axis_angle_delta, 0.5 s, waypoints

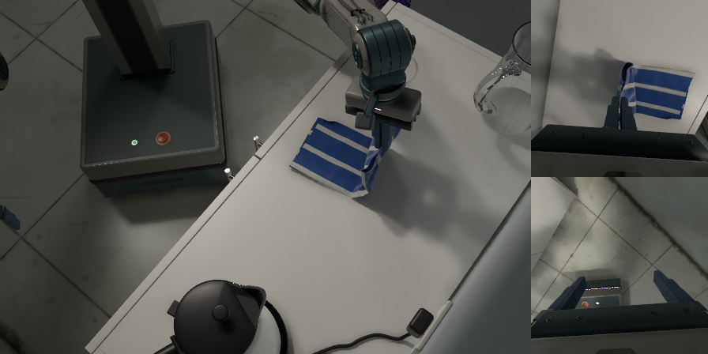R 599 -239 699, 0 0 -100, 0 -100 0, 110. L 637 582 925, 22 5 -97, -53 -83 -16, 2. Camera 1101 413 1839, -42 -4 -91, 10 99 -9

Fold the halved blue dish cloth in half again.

right position: 0.0 0.0 0.0; rotation: 0.90 -0.43 -0.02 0.1
left position: 2.4 3.4 -2.2; rotation: -0.82 0.55 -0.13 6.9; gripper: 0.0
